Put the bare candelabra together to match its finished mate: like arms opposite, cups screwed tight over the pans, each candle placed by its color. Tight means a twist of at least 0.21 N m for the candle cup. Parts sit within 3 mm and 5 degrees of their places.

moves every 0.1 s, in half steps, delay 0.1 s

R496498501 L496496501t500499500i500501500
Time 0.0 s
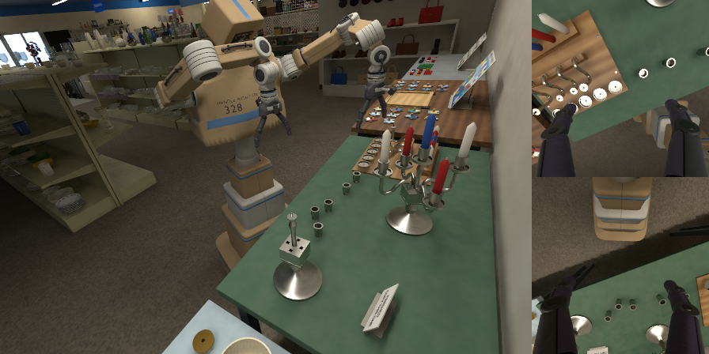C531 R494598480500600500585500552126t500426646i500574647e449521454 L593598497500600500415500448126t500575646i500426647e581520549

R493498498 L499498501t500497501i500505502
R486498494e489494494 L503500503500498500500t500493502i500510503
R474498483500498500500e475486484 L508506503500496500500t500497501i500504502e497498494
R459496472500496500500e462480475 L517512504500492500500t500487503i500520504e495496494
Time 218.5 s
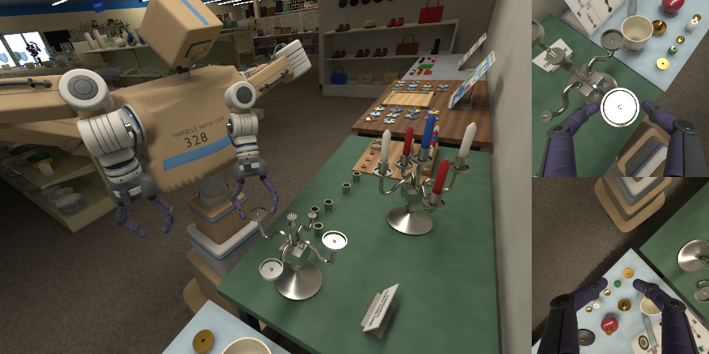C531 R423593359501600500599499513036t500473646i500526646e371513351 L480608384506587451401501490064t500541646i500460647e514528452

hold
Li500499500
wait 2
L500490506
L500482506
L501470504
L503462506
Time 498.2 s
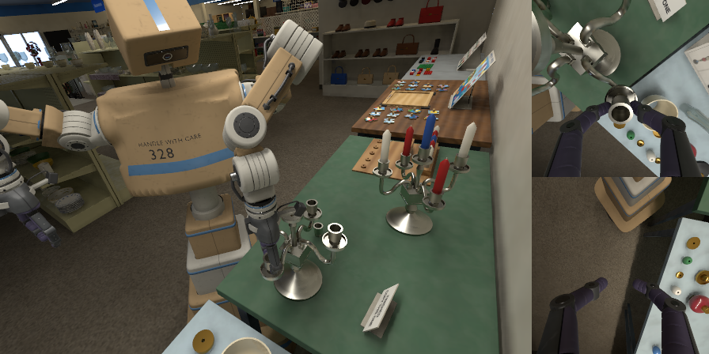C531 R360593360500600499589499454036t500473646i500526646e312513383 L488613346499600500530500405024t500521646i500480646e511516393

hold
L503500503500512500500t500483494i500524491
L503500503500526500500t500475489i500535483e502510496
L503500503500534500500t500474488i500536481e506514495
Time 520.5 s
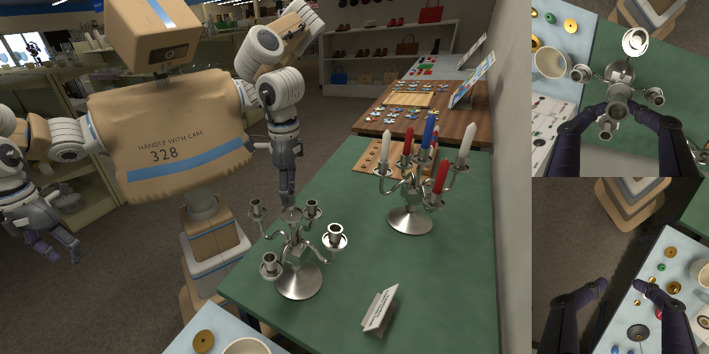C531 R381593344501600500598499480036t500473646i500526646e328513354 L502587369500600501524499597023t500516645i500477646e517507422

L501508504
L501504504
hold
hold
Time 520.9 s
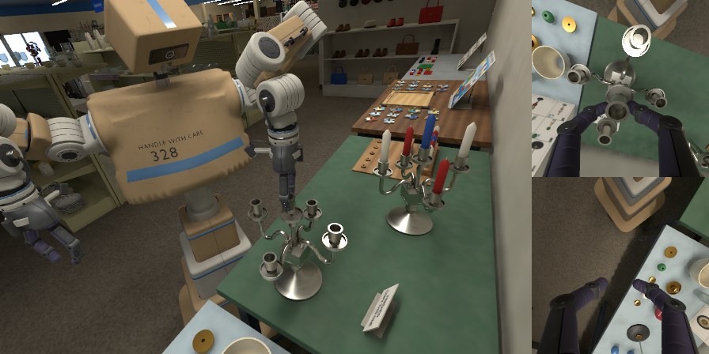C531 R381593344501600500598499480036t500473646i500526646e328513354 L502589369500600500524500597023t500516645i500477646e518508421

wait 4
L501496504
hold
hold
hold
L504500504
L505502506
L505502506
L504502504
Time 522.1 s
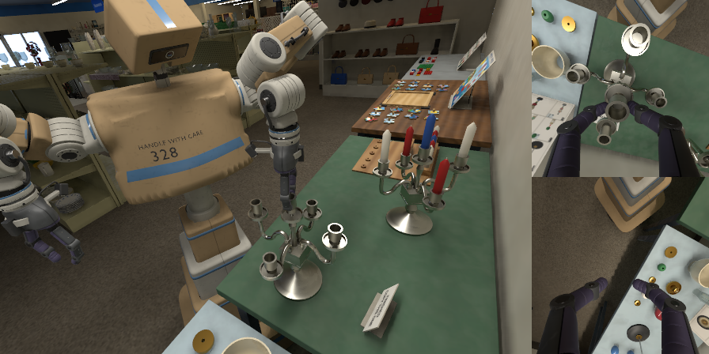C531 R381593344501600500598499480036t500473646i500526646e328513354 L502589370500600500524500597023t500516645i500477646e519509422

L501502504
L500502503
L500502503
L500504503
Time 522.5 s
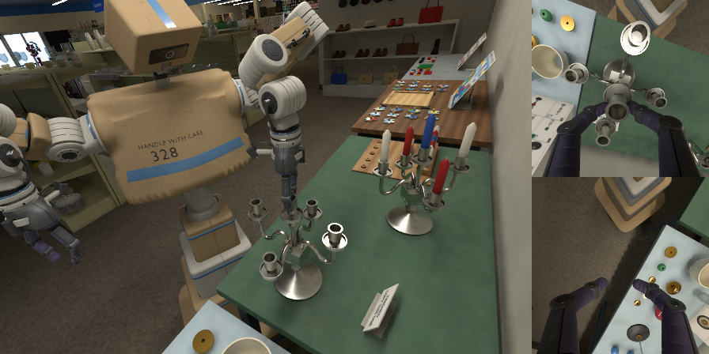C531 R381593344501600500598499480036t500473646i500526646e328513354 L503590370500600500524500597023t500516645i500477646e519509422

L500504503
L500502503
L500502503
L501502504
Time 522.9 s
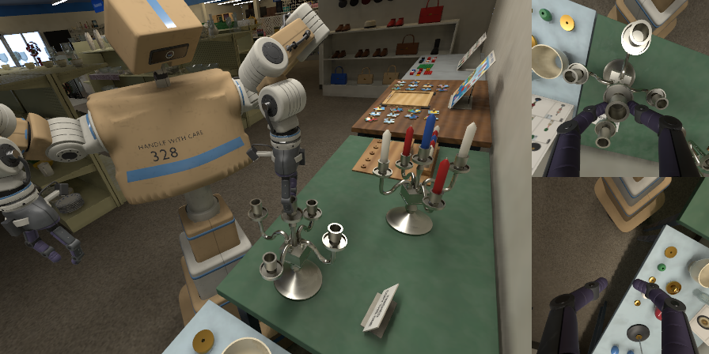C531 R381593344501600500598499480036t500473646i500526646e328513354 L503591370500600500524500597023t500516645i500477646e519510421

L501502504
L501502504
hold
L501496504
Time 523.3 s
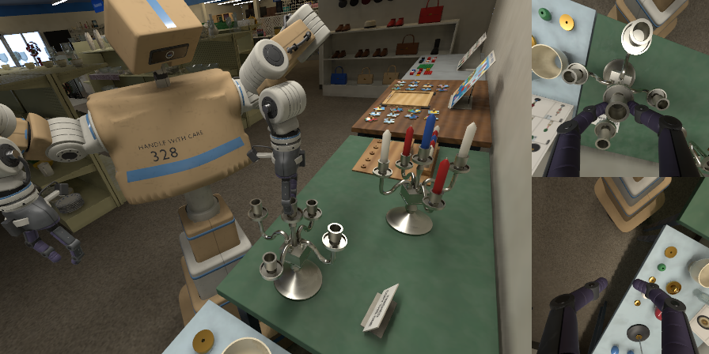C531 R381593344501600500598499480036t500473646i500526646e328513354 L503592370500600500524500597023t500516645i500477646e520510421

hold
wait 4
L501498504500506500500t500486494i500522492
L501498504500522500500t500488495i500520493
L501500504500546500500t500489496i500518494
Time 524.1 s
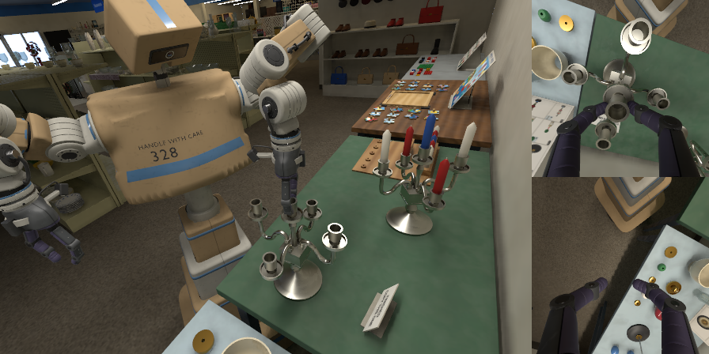C531 R381593344501600500598499480036t500473646i500526646e328513354 L503592370500600500527500596023t500516645i500477646e520510421

L503500503500570500500t500490496i500517495
L503500503500588500500i500516495
L503500503500596500500
L503500503500598500500t500491497i500515496
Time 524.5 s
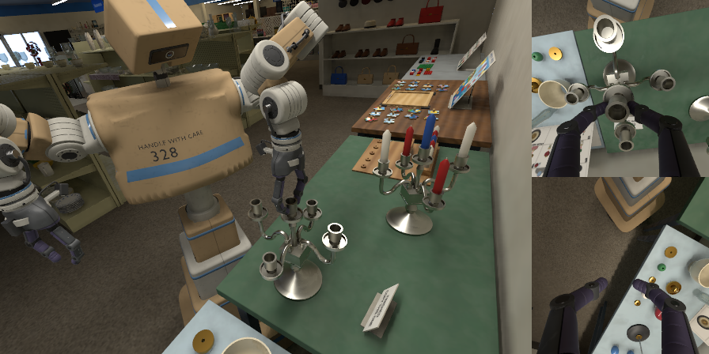C531 R381593344501600500598499480036t500473646i500526646e328513354 L503592369500600500572500570023t500516645i500476646e519509422

L503500500500598500500
L501498501500598500500
L501498501500598500500
L501500501500598500500
